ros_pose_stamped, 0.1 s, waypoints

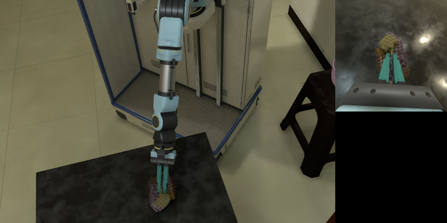R 489 -840 769, 27 -59 -76, -91 -41 0, 8. Camera 950 -1268 1950, -42 47 -77, 82 56 -10
pose: {position: {x: 0.4892, y: -0.8397, z: 0.7688}, orientation: {x: 0.789, y: -0.508, z: 0.289, w: 0.188}}
gripper: {position: 0.0075}

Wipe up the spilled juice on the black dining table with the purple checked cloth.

pose: {position: {x: 0.4593, y: -0.8481, z: 0.7630}, orientation: {x: 0.786, y: -0.515, z: 0.284, w: 0.189}}
gripper: {position: 0.0064}
